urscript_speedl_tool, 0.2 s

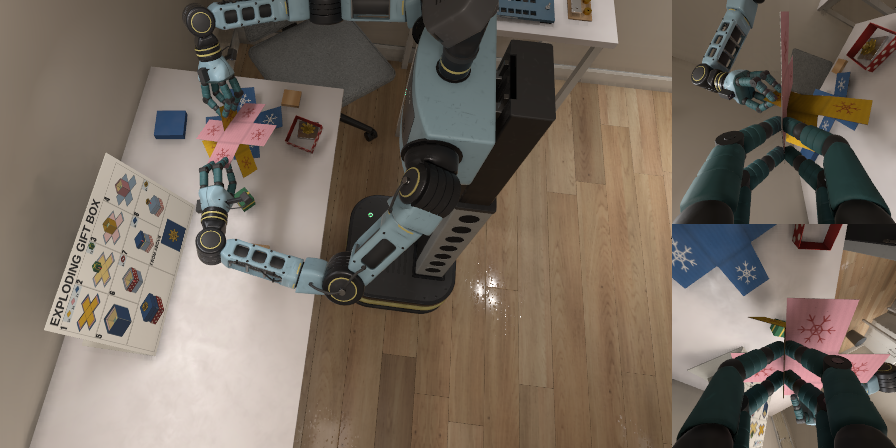R -251 1085 740, 19 84 -52, 88 -38 -29, 0, tips 18 -5 130, 19 6 130, -19 5 131, -19 -6 129. L -257 1090 581, -3 13 99, 34 93 -12, 0, tips 18 4 129, 19 -7 131, -19 -5 130, -19 6 131. Base. Camera 2118, 2 93 37, 100 -2 0

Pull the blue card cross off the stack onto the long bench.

speedl(in_tool([0.003, -0.002, -0.002, 0.00, 0.00, 0.00]), a=5) # right
rq_move(255) # right
set_thumb([0.000, 0.000, 0.000]) # right
set_index([0.000, 0.000, 0.000]) # right
set_middle([0.000, 0.000, 0.000]) # right
set_ring([0.000, 0.000, 0.000]) # right
speedl(in_tool([0.000, 0.000, 0.000, 0.00, 0.00, 0.00]), a=5) # left
rq_move(255) # left
set_thumb([0.000, 0.000, 0.000]) # left
set_index([0.000, 0.000, 0.000]) # left
set_middle([0.000, 0.000, 0.000]) # left
set_ring([0.000, 0.000, 0.000]) # left
set_base([0.000, 0.000, 0.00])
